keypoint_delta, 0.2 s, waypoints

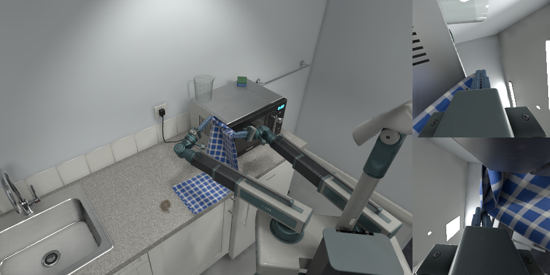R 152 895 1143, -76 -34 -55, -30 94 -17, 3. L 22 880 1272, 63 -41 66, -18 -91 -39, 1. Camera 2107, 0 62 78, 100 0 0

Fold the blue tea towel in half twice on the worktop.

R520511496495524491501516493 L516511486505525511501518506
